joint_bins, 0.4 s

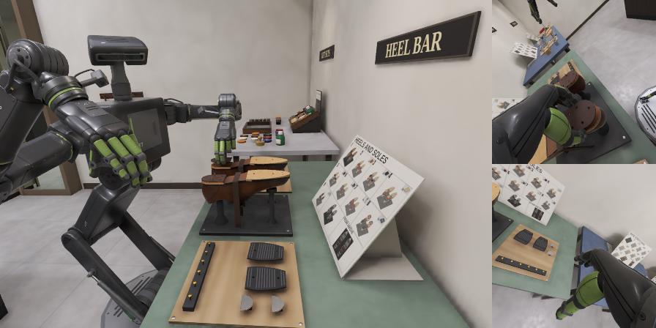R joints 46 76 1 107 79 -104 17, 399 -451 1122, 0 0 -100, 100 0 0, 96, tips 15 -12 123, 21 106 124, 4 106 125, -13 107 122, -28 104 102. L joints 82 45 -71 120 93 -67 -3, 382 52 994, 2 -1 -100, -22 98 -1, 54, tips 15 -12 124, 24 -81 125, 6 -81 125, -10 -42 59, -21 -41 54. Torso joints 380. Base. Camera 771 -802 1285, -31 89 -32, 95 32 -4

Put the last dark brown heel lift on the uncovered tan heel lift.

128 128 128 128 128 128 128 255 128 128 128 128 128 128 128 128 128 128 128 128 128 128 128 123 129 125 130 123 132 127 104 128 128 128 128 128 128 128 128 128 128 128 128 128 128 128 128 128 128 128
